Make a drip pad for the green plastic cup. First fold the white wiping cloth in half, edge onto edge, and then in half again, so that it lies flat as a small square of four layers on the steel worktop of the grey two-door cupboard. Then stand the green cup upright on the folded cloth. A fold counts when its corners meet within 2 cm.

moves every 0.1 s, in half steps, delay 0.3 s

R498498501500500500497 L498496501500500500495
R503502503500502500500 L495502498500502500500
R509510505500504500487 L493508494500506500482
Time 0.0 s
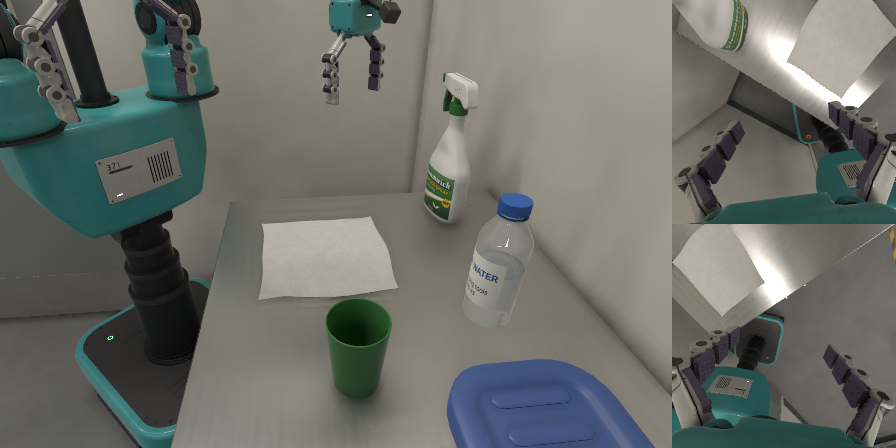C533 R448532357500600500437500423116e367437419 L510551438500600500437500423116e432439486

R523528508500512500500 L486526487500516500500
R540550511500518500486 L479544476500526500477
R559572516500528500500 L469566463500538500500
R574590521500534500484 L463584453500550500471
R583602526500538500500 L456598447500556500500
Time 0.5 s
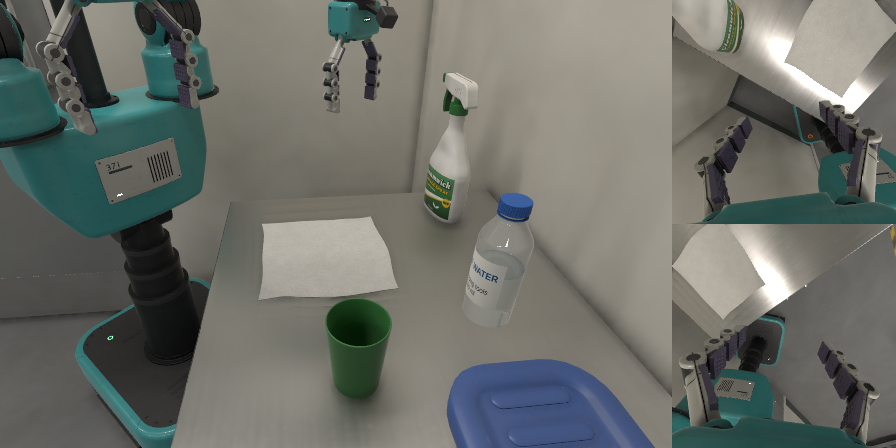C533 R450534358500600500434500425100e369437419 L509553436500600500433500426095e432439485

R587608526499540498485 L452604444500560500472
R588610528499540498500 L450606443500562500500
R590610527499540498485 L450606443498562501490
R589610525501540497500 L454600448498556501500
R589610525501540497485 L461590454498546501500
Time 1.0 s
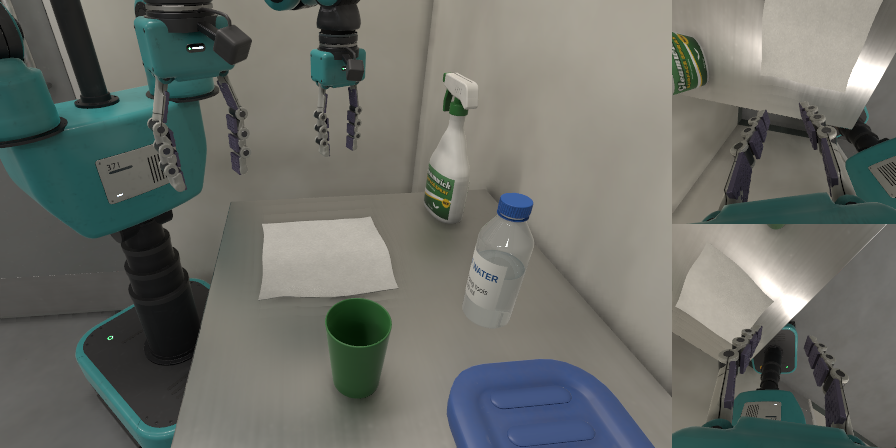C533 R465553362499600500418499443064e383443412 L502571427500600500412500453039e439444477

R590610527502540499500 L469572463500534500500
R590608527500542500500 L476550475500522500500
R585602527500538500500 L486530487500514500500
R580590525499534498500
R566570522499526498500 L495504498
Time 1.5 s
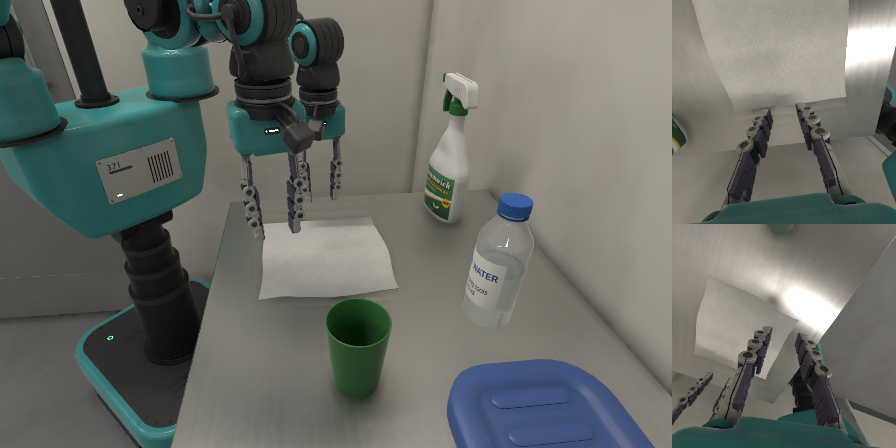C533 R483576366500600500406500467037e403456406 L494590417500600500401500484037e447453463

R548550516499520498500
R531530511
hold
hold
hold
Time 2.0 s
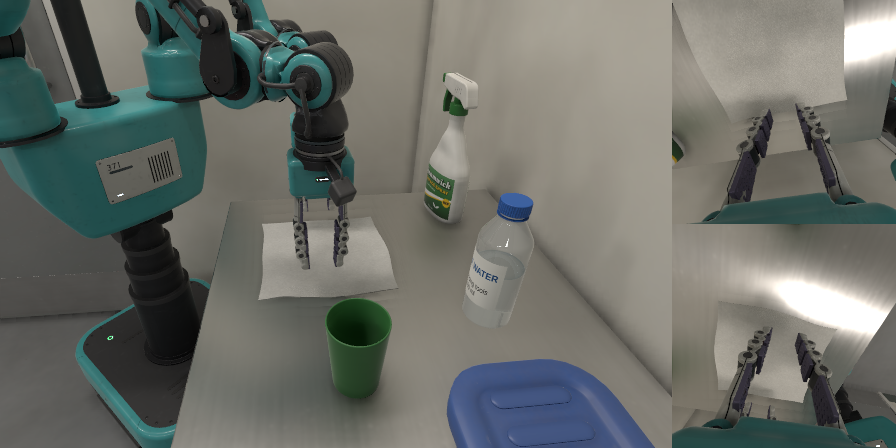C533 R497592371499600500401499487037e417471404 L493593416500600500401500489037e448455460

hold
hold
hold
R497494499 L498494501
R496492500
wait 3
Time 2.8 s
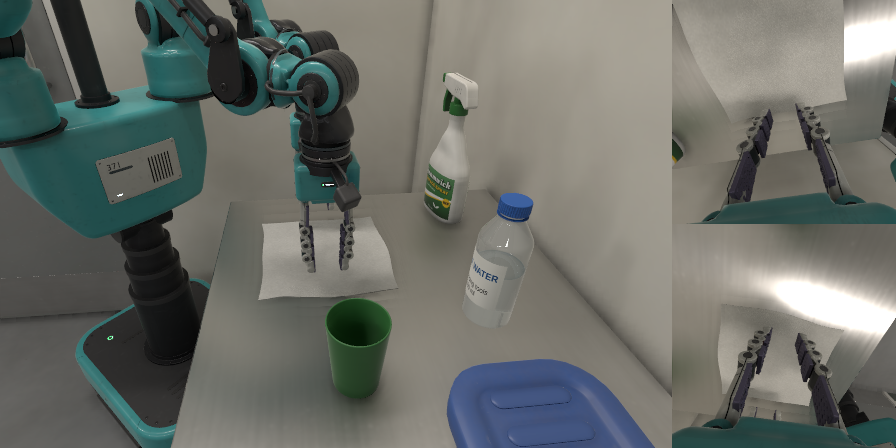C533 R498593371500600500401500488037e419473404 L493593416500600500401500489037e448455460

R498498501
R498504501 L498502501
R498512501 L496512502
R498526501 L496526502
R498538501 L496538502
R498540501 L498540501
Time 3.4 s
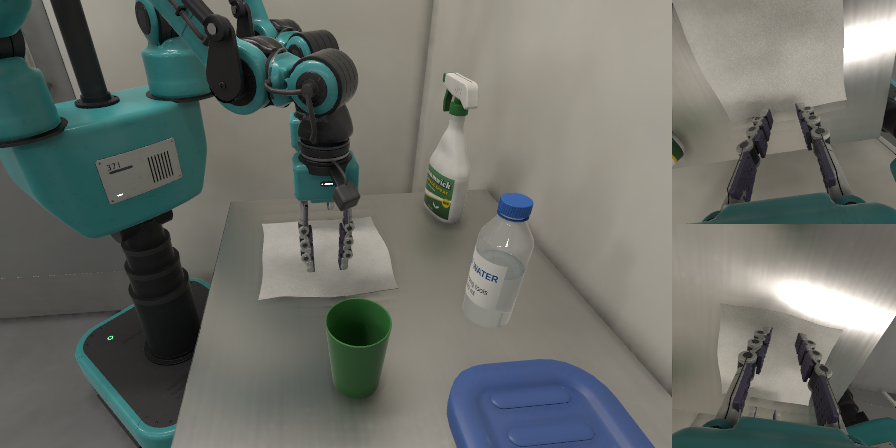C533 R498593371500600500401500488037e419473404 L493593416500600500401500489037e448455460

R498536501 L498536501
R498526501 L498526501
R498520501 L498520501
hold
L498504501
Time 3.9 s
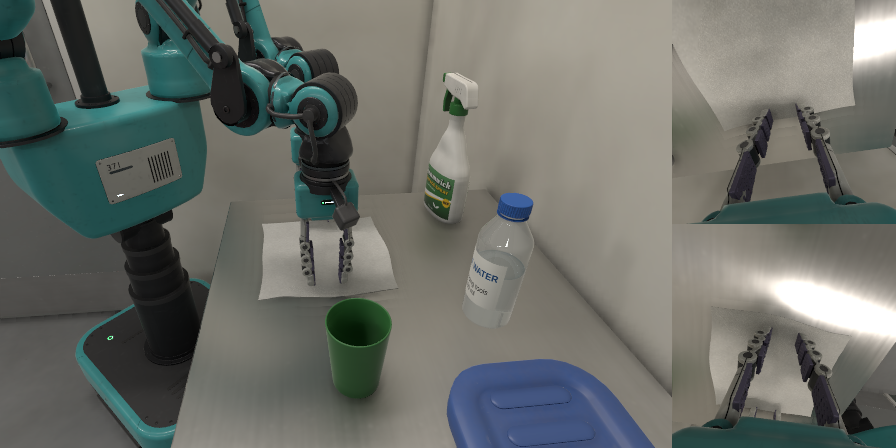C533 R498600371500600500401500488037e421477403 L493600416500600500401500489037e452460457

hold
hold
R497498499
R497502499 L498502501
R497506499 L498504501
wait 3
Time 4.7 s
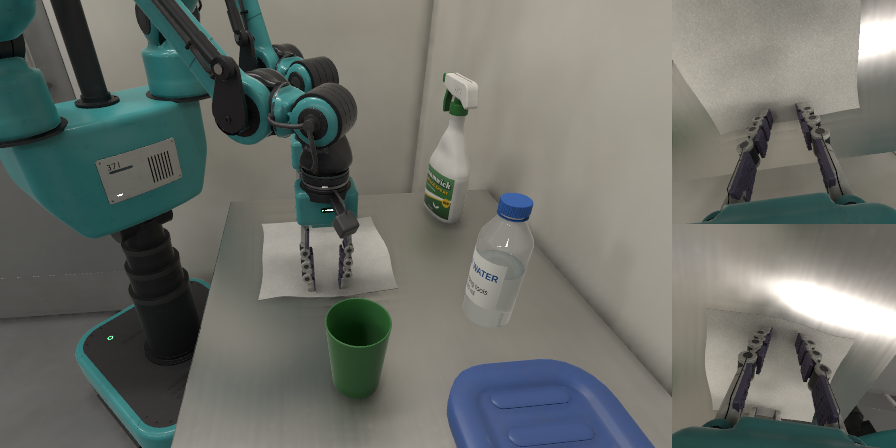C533 R498602371500600500401500488037e422479403 L493602416500600500401500489037e453462455

R500504500500500500490 L500504500500500500492
R500504500500500500490 L501502502
R503504501500500500490 L503502501500500500490
R503504501502500499495
R504502500502500499490 L503502501500500500490
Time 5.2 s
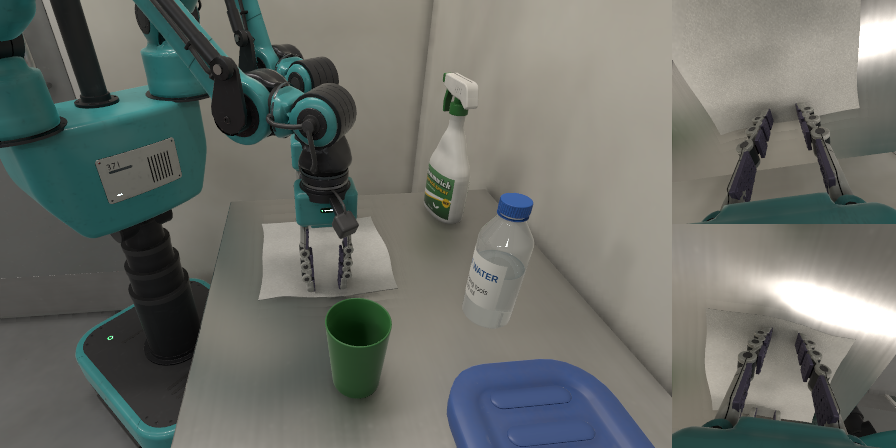C533 R498602371500600499401500488035e422479402 L493602416500600500401500488037e453462455

L503502501
R503502501500500500493 L503502501500500500493
R503502501 L503502501
R503502501500500500497 L503500501500500500497
R504502500 L503500501
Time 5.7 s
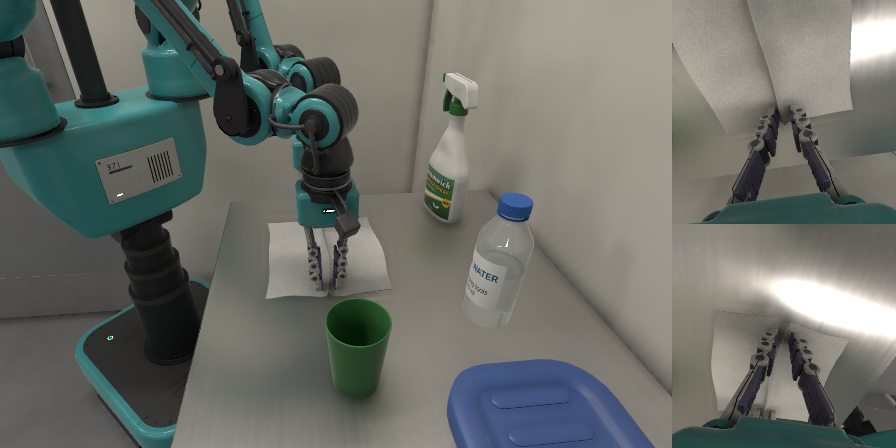C533 R498603371500600500401500488014e422479402 L493603416500600500401500488014e454462455

R503500501500500500495 L503500501500500500495
R503502501 L503500501
R503502501 L503500501
L503502501
R504502500 L504502500
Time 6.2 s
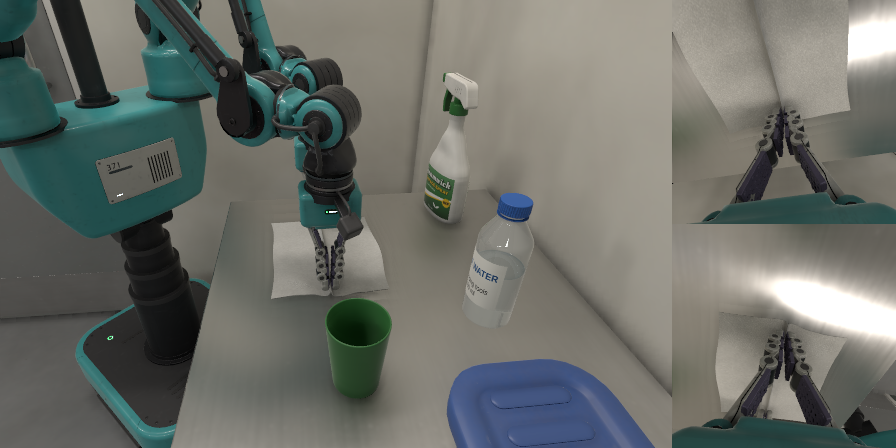C533 R499603371500600500401500488002e423480402 L494603416500600500401500488002e454463455

R504502500
L504502500
R503502501 L503502501
hold
hold
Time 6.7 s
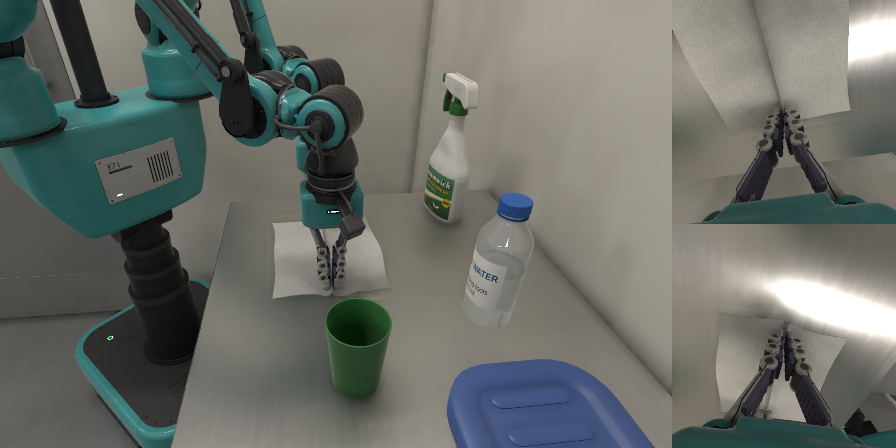C533 R500603371499600500401499488002e423481402 L494603416500600500401500488002e455463455

R501494502 L500494500
R500484500 L500484500
R500464500 L497464499
R497442497 L495442498
R492422492499498498500 L490422491499498498500
R490412482 L486412482499496498500
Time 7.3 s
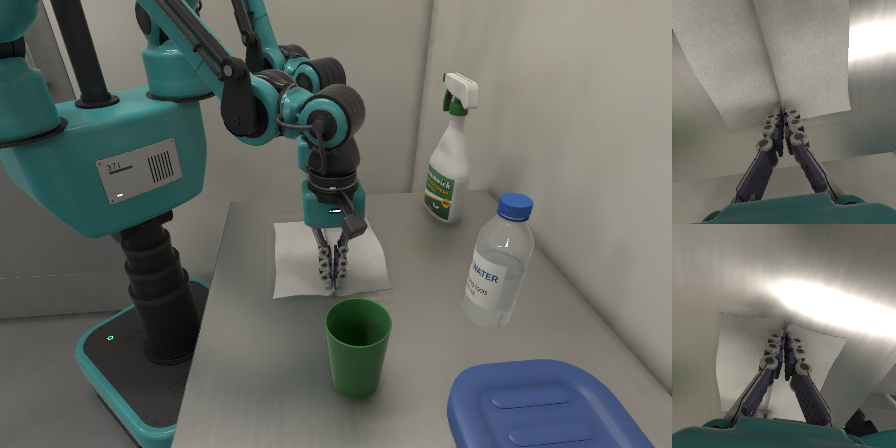C533 R500602371499600500401499488002e423480403 L495602416500600500401500488002e454463456

R488410471499496498500 L479410470500494500500
R483414459500494500500 L472414460500492500500
R478424448500490500500 L465424448500490500500
R478434442500488500500 L461434438500490500500
R476450438500488500500 L457450435500490500500
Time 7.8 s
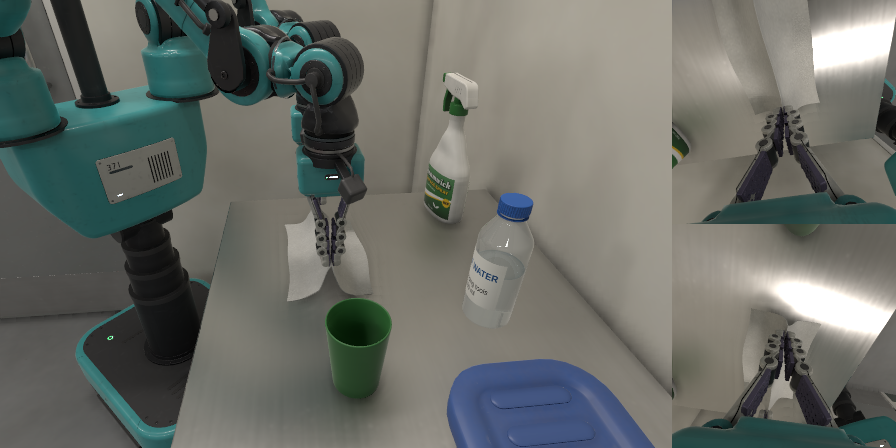C533 R499588368500600500401500487002e418472404 L493587413500600500401500486002e447454461

R478464442500490500500 L460464437500490500500
R480478452500492500500 L467478449500490500500
R486486467 L476486464
R492492482 L485492480
L492496492497498499500
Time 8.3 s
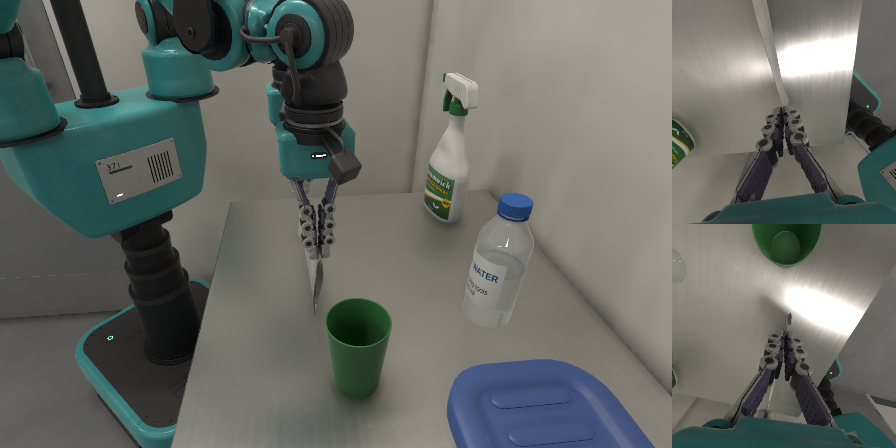C533 R495577357500600500402500480002e412467400 L486577402500600501402500480002e438449462

R497496499497498499500
hold
hold
L498496501
hold
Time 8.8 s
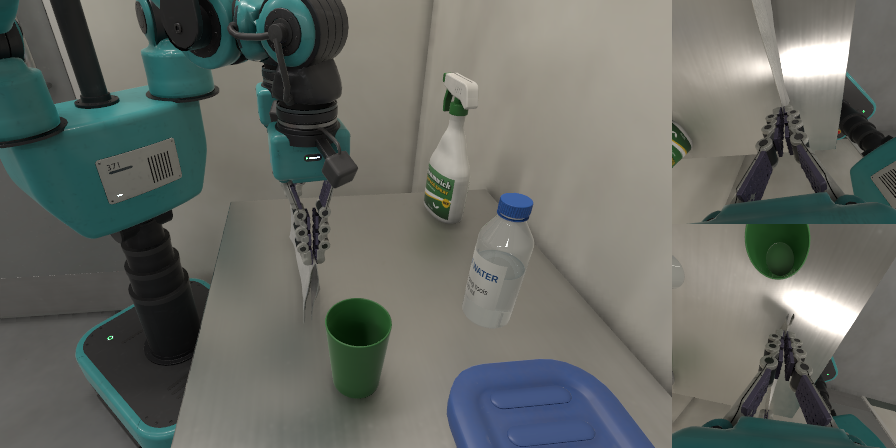C533 R494576353500600500403500478002e411467399 L484576398500600500403500477002e437449461

hold
R505502502 L505502502
R515510505 L515510505
R532524508 L533524510
R549538512 L549538514
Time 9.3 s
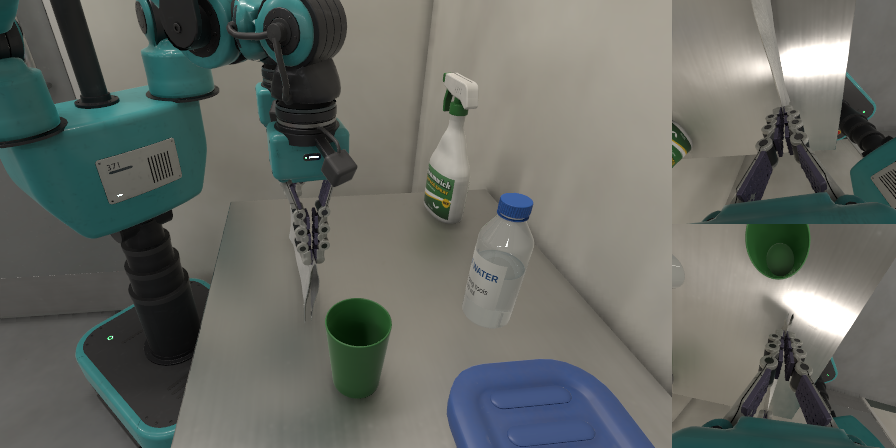C533 R494576353500600499403500477002e411466399 L484576398500600500403500477002e437449461

R561552515 L562552517
R568560517 L569560519
R571564520 L571564518
R571564518 L569564519
R566560518 L566560518
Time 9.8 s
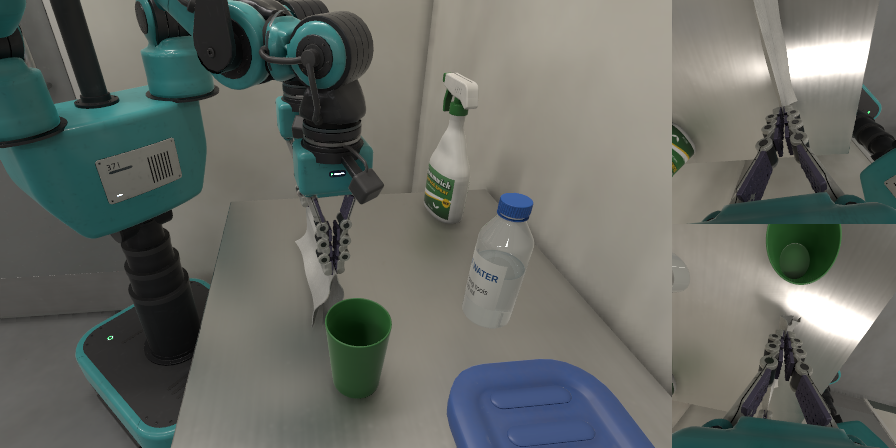C533 R502583355500600500403500477002e416473398 L492583400500600500403500477002e442453459

R559554516 L561554515
R556548515 L556546515
R552542515 L552542515
R542534513 L544534512
R533524510502500499530 L533524510500500500530
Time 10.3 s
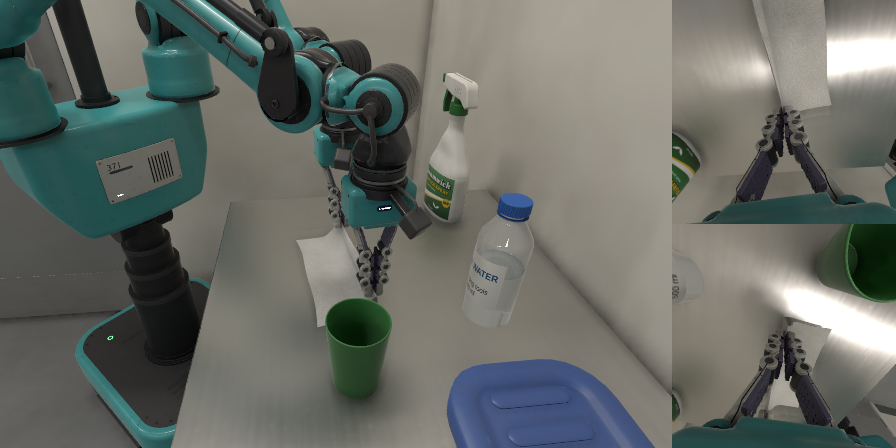C533 R515595358500600499403500477002e426489398 L505595403500600500403500477002e453462454

R518512506 L520512507
R508504503 L508504503
hold
hold
hold
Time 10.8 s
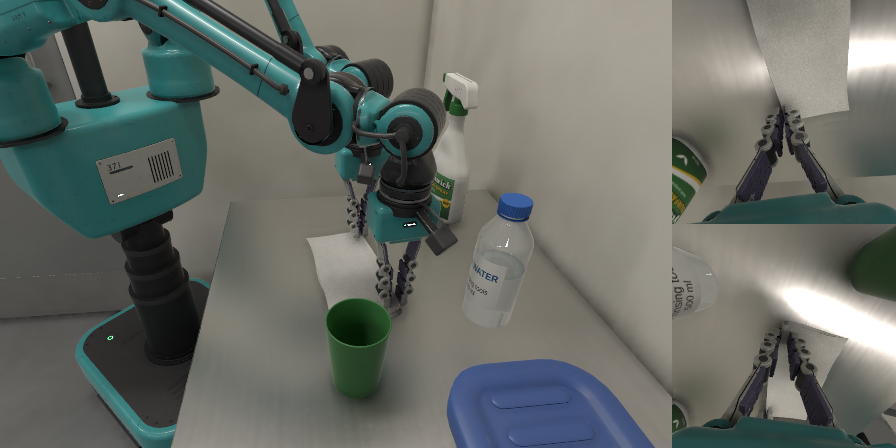C533 R523601360500600500403500477023e431502399 L513601405500600500403499477008e459469453

R497496499499500498524 L498496501500500500508
R497488499 L498486501
R496478500500498500500 L500474500500502500500
R485462500500488500500 L504458500497512499500
R471450499503474501500 L513448499495526498500
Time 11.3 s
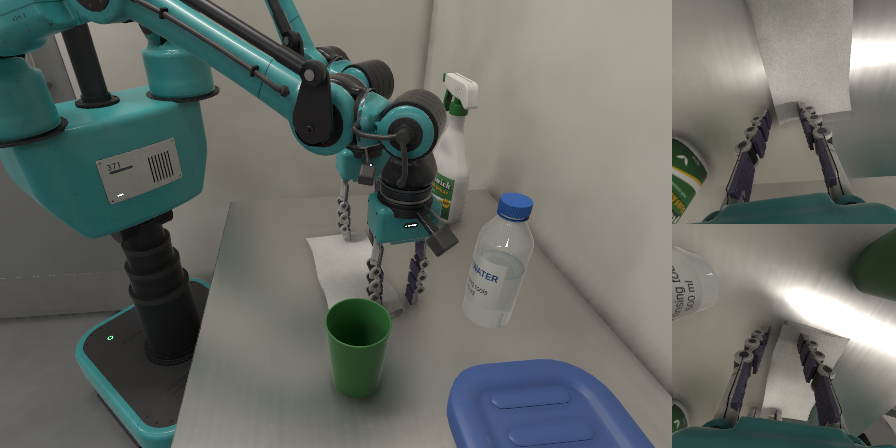C533 R523602360500600500403500477054e431502399 L513602405500600500403500477040e460469453

R452452499504456498500 L522452495490544498500
R436462503506440498500 L530462489488560498500
R428476509507430495500 L535476481485570500500
R427484518507426495500 L534484473486574502500
R430490525506424493500 L529490466484576503500
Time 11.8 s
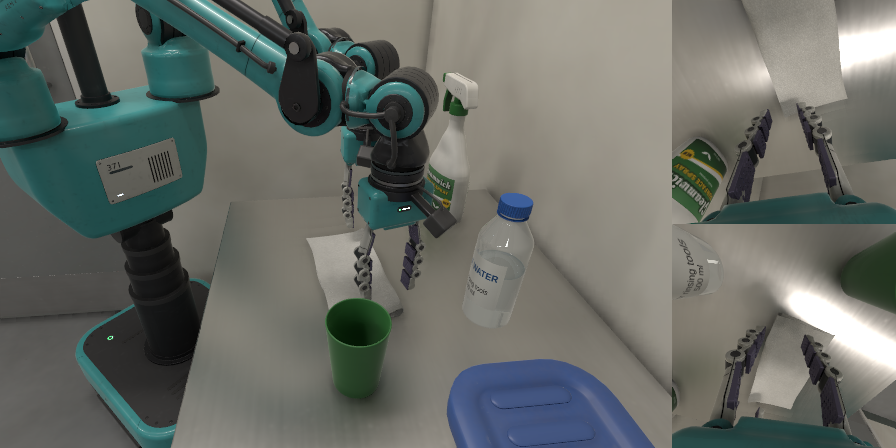C533 R519595360500600501407501463056e428495399 L515594404500600497400500492040e458465456

R436492534505422491500 L524492459484576504500
R445494539502422488500 L516492456483578505500
R453496542501422487500 L510494452485578506500
R460496545498424486500 L501496452486578508500
R470498547496424484500 L493498449487578510500
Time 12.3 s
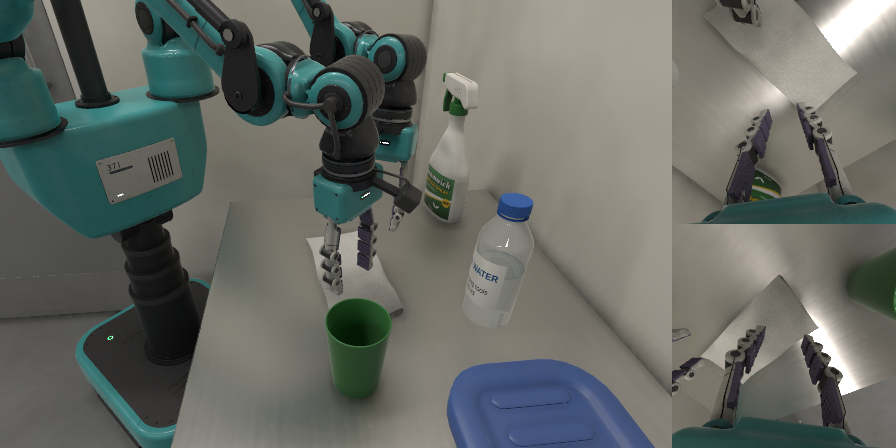C533 R506593364504600506437507423056e421480399 L522592398494599488409499541040e461467457

R479498548492424486500 L484498448489576511500
R488500544488426488500 L477500451491576510500
R494500537487430490500 L470500456494570507500
R500502530488440492500 L469502463497562503500
R503500523489454494500 L471500473499546503500
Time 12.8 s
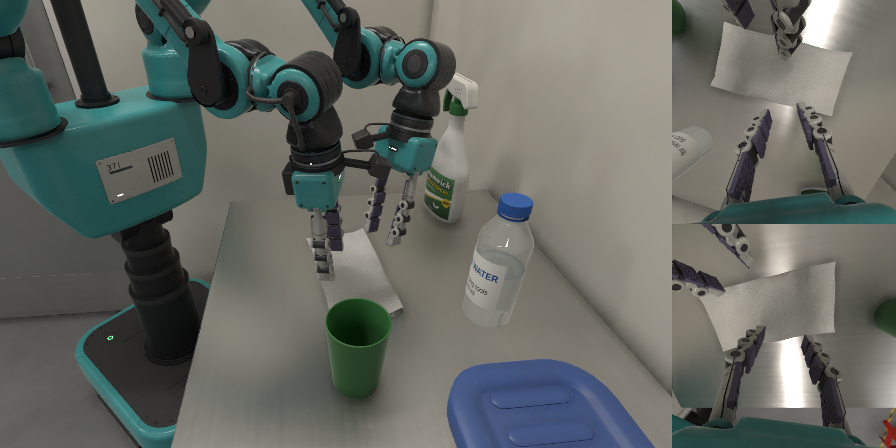C533 R499593373511599507485508401056e417471402 L521592389480597487443500582040e465475454

R502500514492468497500 L480500483500532500500
R501498508495480498500 L488498492500518500500
hold
hold
hold
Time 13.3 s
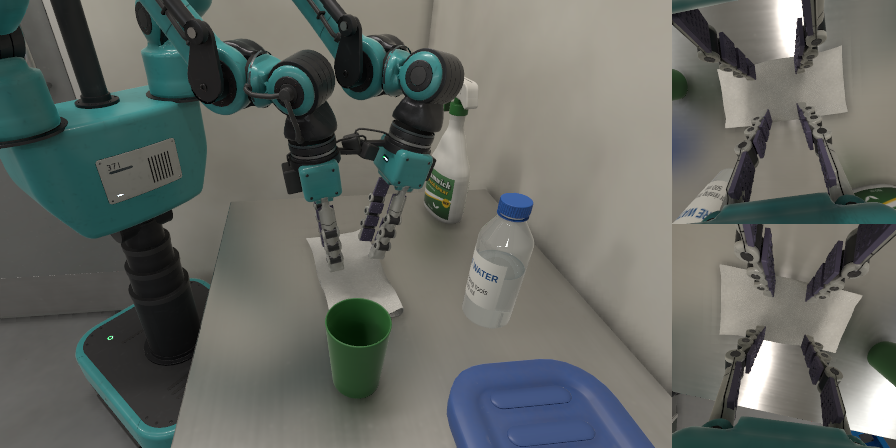C533 R500593378513599503520501402056e416469406 L517593382474596493475500597040e466481448

hold
R497502499 L496504500
R496512500 L495512498
R495526498500502500500 L493526494
R495538498 L492536492500502500500
R495538498 L492538492
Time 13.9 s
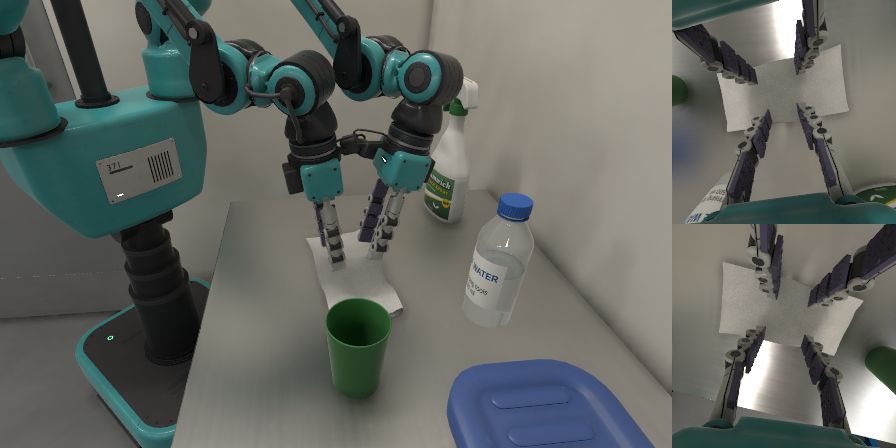C533 R500594378513599503523500403056e416469406 L516593382474596494477500597040e465481448

R495534498 L494534496
R496524500 L495524498
R496518500 L497516499
R498510501 L498510501
hold
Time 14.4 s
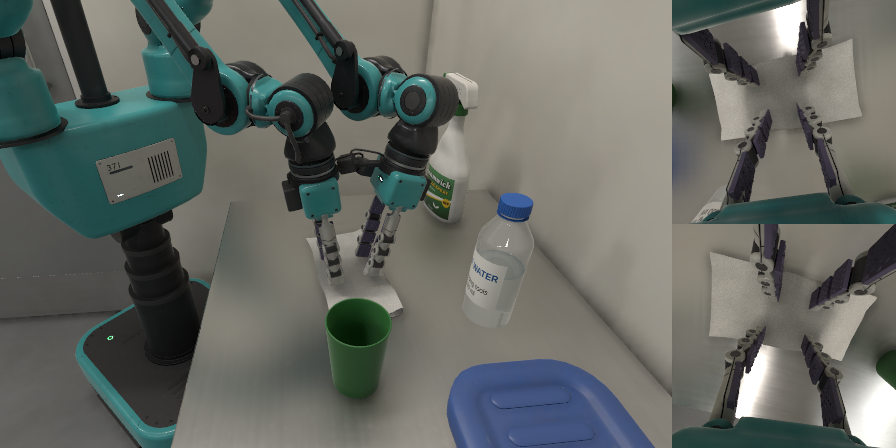C533 R499601378513599503522500403056e419473405 L515600381474596494478500598040e466486446

hold
hold
hold
hold
L498502501
